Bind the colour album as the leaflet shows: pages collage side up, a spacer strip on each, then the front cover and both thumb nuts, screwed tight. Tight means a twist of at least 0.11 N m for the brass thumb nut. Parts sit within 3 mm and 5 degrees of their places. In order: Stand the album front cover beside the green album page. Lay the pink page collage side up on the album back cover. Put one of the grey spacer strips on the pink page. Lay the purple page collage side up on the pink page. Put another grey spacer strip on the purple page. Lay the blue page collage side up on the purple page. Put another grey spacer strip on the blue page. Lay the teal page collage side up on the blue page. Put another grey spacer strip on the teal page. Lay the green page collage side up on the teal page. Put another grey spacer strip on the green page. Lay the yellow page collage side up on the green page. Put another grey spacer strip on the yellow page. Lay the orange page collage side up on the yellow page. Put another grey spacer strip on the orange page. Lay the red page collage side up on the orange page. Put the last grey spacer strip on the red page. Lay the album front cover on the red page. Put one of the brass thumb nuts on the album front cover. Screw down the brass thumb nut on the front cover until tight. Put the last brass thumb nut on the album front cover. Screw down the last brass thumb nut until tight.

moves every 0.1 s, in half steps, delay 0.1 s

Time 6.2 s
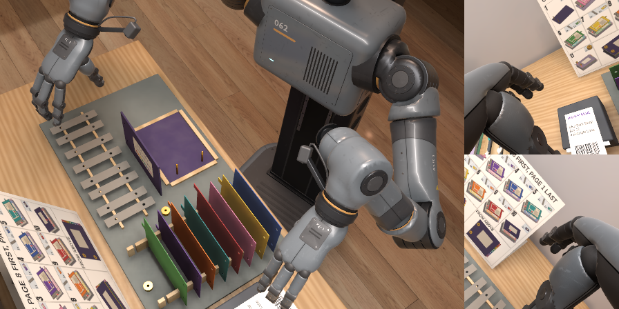C556 R435703415500600500438500422096t517487622i529606624m506607625r482607621e444686518 L535710336500600499563500578096t517513622i529394623m506393625r482393621e604732368

hold
R500496500 L500496500
R500486500e500486500 L500486500e500486500
R500472500e500472500 L500472500e502472501
R502460501e500460500 L502460501e502460501
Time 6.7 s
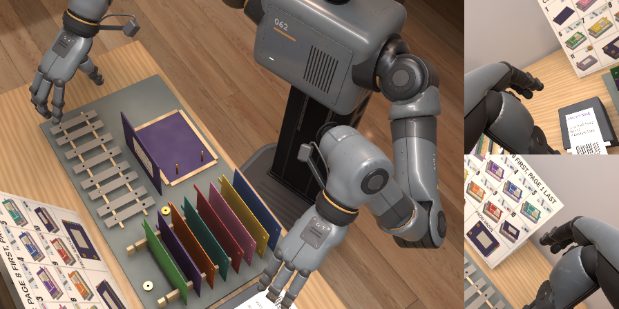C556 R435701415500600500438500422096t517487622i529606624m506607625r482607621e444685518 L535707336500600500563500578096t517513622i529394623m506393625r482393621e604731368

R502452501e500456500 L502452501e498456499
R500446500e499454497 L500446500e495452497
R500448500e499454497 L500448500e497452498
R500456500e500456500 L500456500e500456500
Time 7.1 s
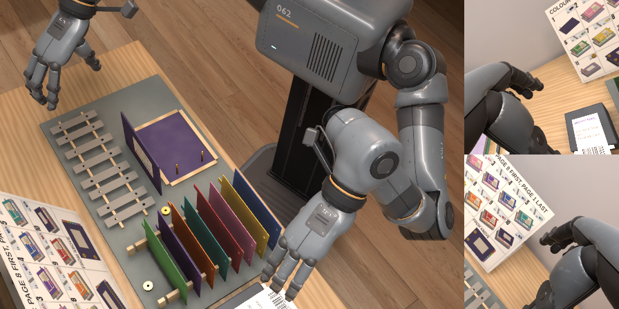C556 R435689415500600499438500422096t517487622i529606624m506607625r482607621e444673517 L535695336500600499563500578096t517513622i529394623m506393625r482393621e603719367

R500456500e500456500 L500456500e500456500
R500456500e500456500 L500456500e500456500
R500454500e500456500 L500456500e500456500
R500458500e500458500 L500460500e502458501
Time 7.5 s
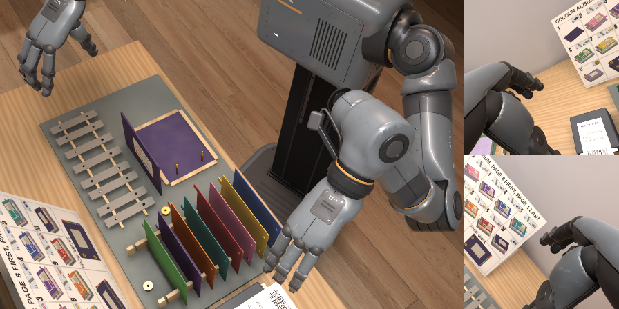C556 R435679415500600500437500422096t517487622i529606624m506607625r482607621e444663517 L535686336500600499563500578096t517513622i529394623m506393625r482393621e603709367

R500460500e501458503 L500458500e502458501
R502460501e501456503 L502458501e502458501
R502456501e500456500 L502454501e500456500
R500458500e500458500 L500458500e502458501
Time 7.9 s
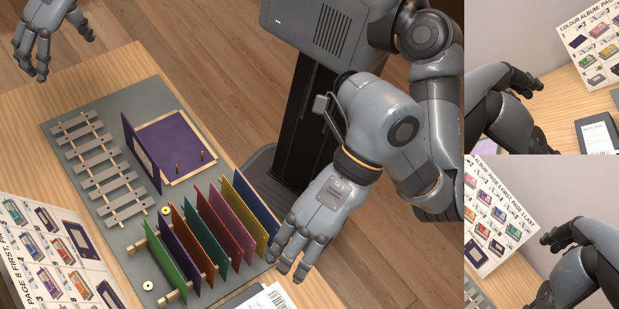C556 R435671415500600500438500422096t517487622i529606624m506607625r482607621e444656518 L535678336500600499563500578096t517513622i529394623m506393625r482393621e604702367

R500468500e500458504 L500468500e505464503
R500482500e502472505 L500484500e505480503
Re501492503
hold
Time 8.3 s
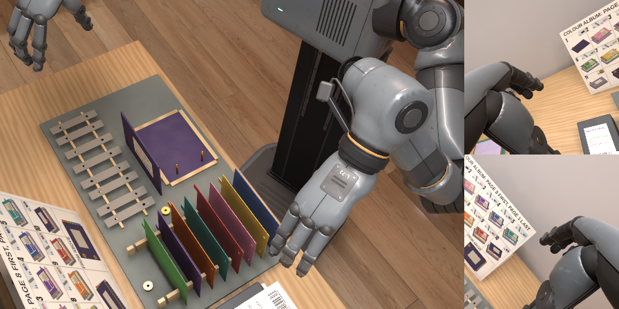C556 R435666415500600500438500422096t517487622i529606623m506607625r482607621e444648518 L535672336500600499563500578096t517513622i529394623m506393625r482393621e604695368

hold
hold
hold
hold
R503500499499500497500
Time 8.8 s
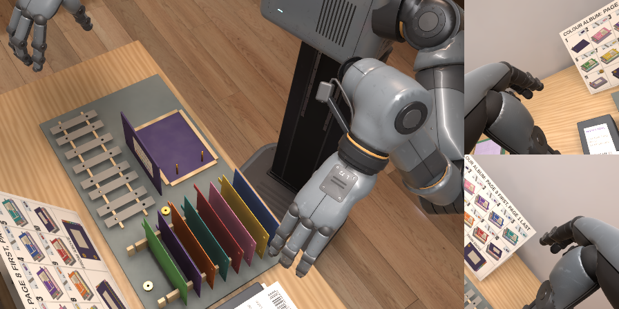C556 R435665415500600500438500422096t517487622i529606623m506607625r482607621e444648518 L535672336500600499563500578096t517513622i529394623m506393625r482393621e604695368

R509504496498498495500
R516506493496496491500
R522508489494496487500
R528508486492496482500e499504502
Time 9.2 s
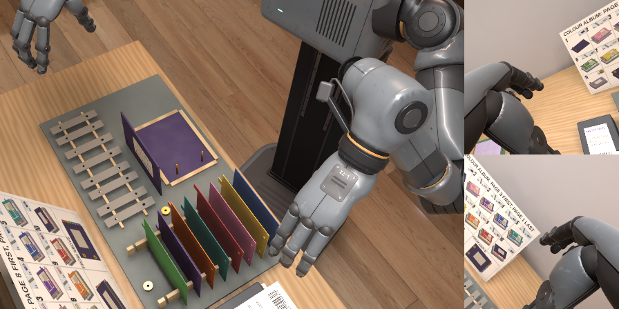C556 R437666414504600498439501421096t517487622i529606623m506607625r482607621e444649518 L535672336500600499563500578096t517513622i529394623m506393625r482393621e604695368

R535508483490496476500e499502502
R540508481490494473500e499506502
R546508480488494468500e499512502
R551504478485496462500e501512503
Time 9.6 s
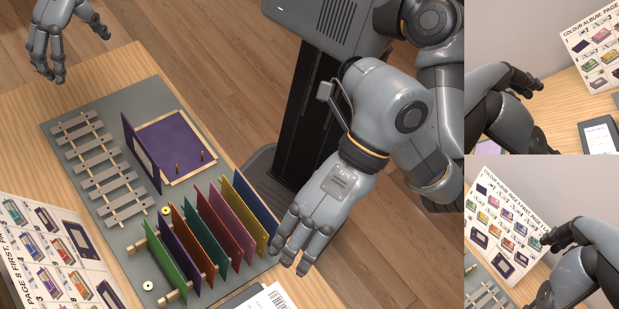C556 R446668410523597491443506418096t517487622i529606623m506607625r482607621e444651518 L535672336500600499563500578096t517513622i529394623m506393625r482393621e604695368

R553498475482498458500e500512504
R553492475483500453500e499514502
R552484477481502448500e500514504
R548478477481506444500e501518503
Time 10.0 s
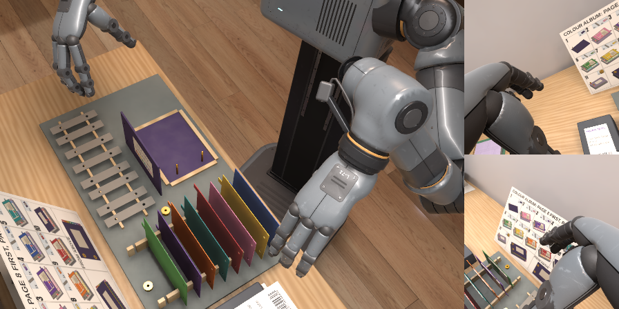C556 R457667405549585482446513416096t517487622i529606623m506607625r482607621e443653519 L535672336500600499563500578096t517513622i529394623m506393625r482393621e604694368

R538468473483510437500e500518504
R526462471481514432500e501520503
R511456469481518427500e501520510
R495456468484524419500e501526507
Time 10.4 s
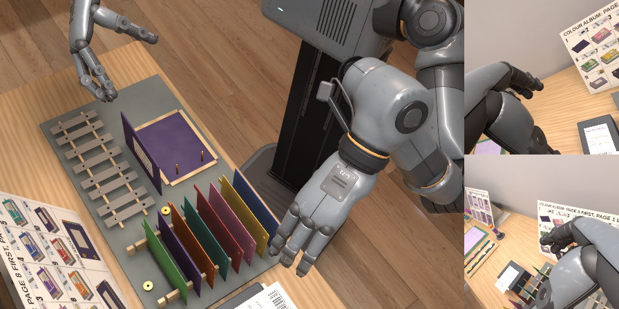C556 R467659399579552468450525417096t517487622i529606623m506607625r482607621e443656520 L535672336500600499563500578096t517513622i529394623m506393625r482393621e605694368

R480454459488534404500e499536502
R471460447496540385500e500544496
R468478443503540377500e499556486
R474490444507536378500e500560479
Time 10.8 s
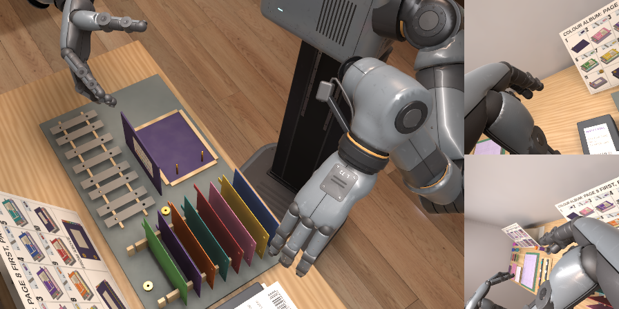C556 R463648389583488446459553426096t517487622i529606623m506607625r482607621e443664519 L535672336500600499563500578096t517513622i529394623m506393625r482393621e604695368

R481506452511530380500e504564477
R484514459513526379500e507562476
R485528469513524379500
R487542474513522376500
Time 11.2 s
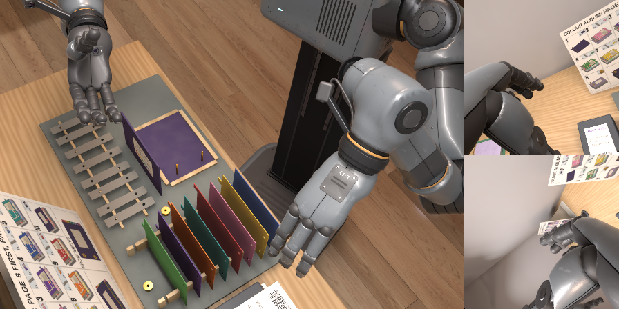C556 R456646378531438428504577436096t517487622i529606623m506607625r482607621e444676514 L535672336500600499563500578096t517513622i529394623m506393625r482393621e604694368

R487554479512520373500e518566476
R493566484513518372500e521564475
R501578489512518369500e524562477
R509592496513522367500e529560477
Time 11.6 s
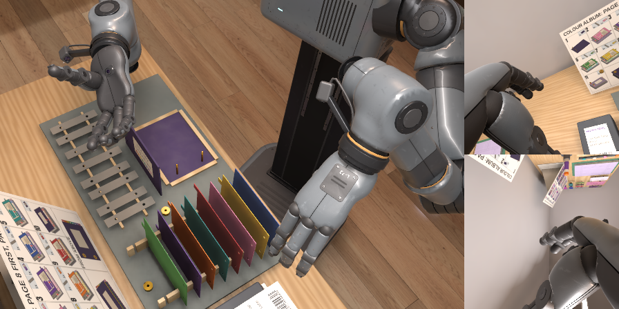C556 R450661372454456423564544437096t517487622i529606623m506607625r482607621e449694508 L535672336500600499563500578096t517513622i529394623m506393625r482393621e604695368

R514608499520528367500e529552473
R513620498536528387500e516530468
R505616496550522432500e496496466
R492602498560510472500e481468469
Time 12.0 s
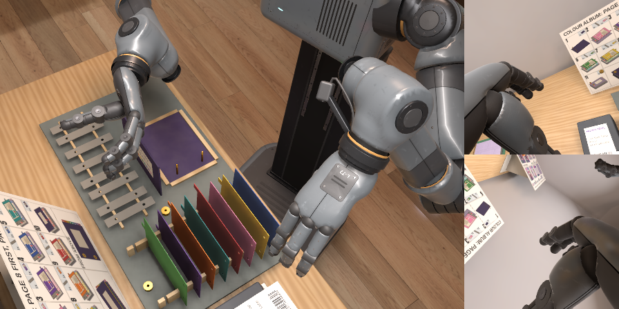C556 R452687372429526434567496426096t517487622i529606623m506607625r482607621e452700502 L535672336500600499563500578096t517513622i529394623m506393625r482393621e604695368

R481584505561498493500e475452472
R481572517561488502500e473446475 L499500502
R486562529561484502500e473444478
R493552537560480500500
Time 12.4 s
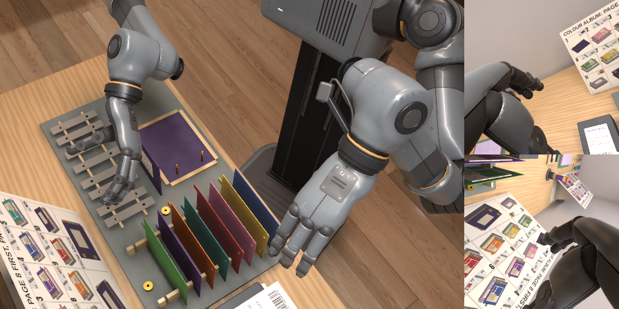C556 R449704374431552449568522430096t517487622i529606623m506607625r482607621e448693497 L535672336500600499563500578096t517513622i529394623m506393625r482393621e604695368

R498544545558478499500
R502534549555474497500e485448482
R504522553552472493500e487448486
R510512556549472491500e489448487
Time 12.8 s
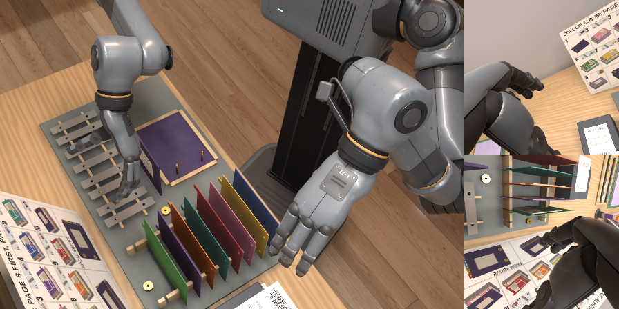C556 R449715385440573467579549463096t517487622i529606623m506607625r482607621e444679493 L535672336500600499563500578096t517513622i529394623m506393625r482393621e604694368

R513506558545470489500e491452488
R513498558541470484500e493456492
R512492555538470482500e494456494
R513488554533468482500e496460491
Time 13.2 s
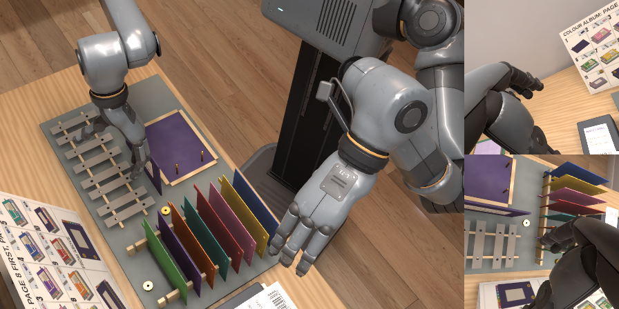C556 R451717397451585479587549494096t517487622i529606623m506607625r482607621e442671492 L535672336500600499563500578096t517513622i529394623m506393625r482393621e604694368

R514486552530468480500e497464494
R515482547526470478500e498462496
R515482543522472478500e498468499
R514480540519474479500e498474499
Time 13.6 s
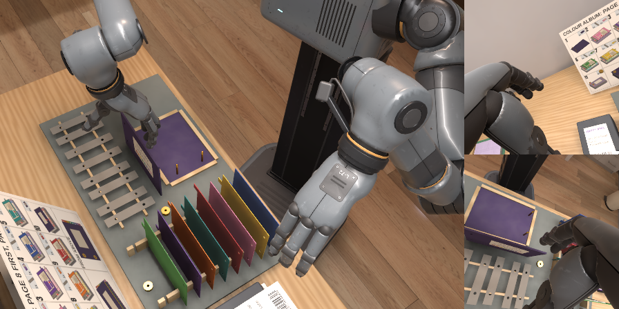C556 R455713410470595490590532529096t517487622i529606623m506607625r482607621e441661491 L535672336500600500563500578096t517513622i529394623m506393625r482393621e604695368

R512480536516478477500e499476497
R511478529513480477500e501476498
R510480527511482481500e501480498
R511482522507484483500e500486500
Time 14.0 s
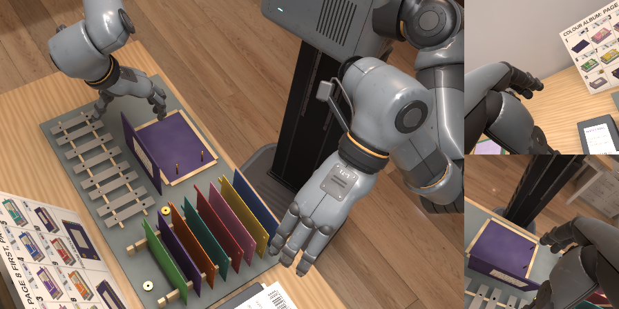C556 R458709417485599496588515545096t517487622i529606623m506607625r482607621e441657491 L535672336500600499563500578096t517513622i529394623m506393625r482393621e604695368

R508482518506488485500e500488500
R506486515505490487500e501488498
R505490512503492490500e501492498
R503492506501496494500e500494500
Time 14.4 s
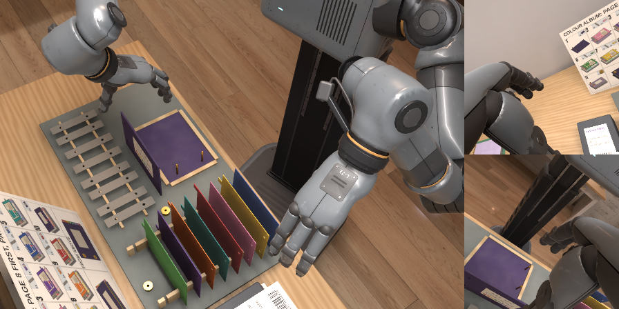C556 R461706421498600500584502555096t517487622i529606623m506607625r482607621e442653492 L535672336500600499563500578096t517513622i529394623m506393625r482393621e604695368

R502496504502498497500
hold
R502500501
hold
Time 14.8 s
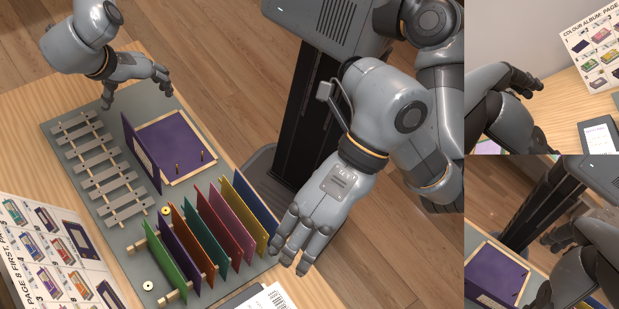C556 R461705422500600501583500556096t517487622i529606623m506607625r482607621e442653492 L535672336500600499563500578096t517513622i529394623m506393625r482393621e604694368

hold
R500512500t500503501i500497501m500497500r500497500
R498526499t500508502i499492501m500491500r501491500
R498542499t500511501i499489501m500488500r501488500
R498556499t500511501i499488500m500488500r501488500
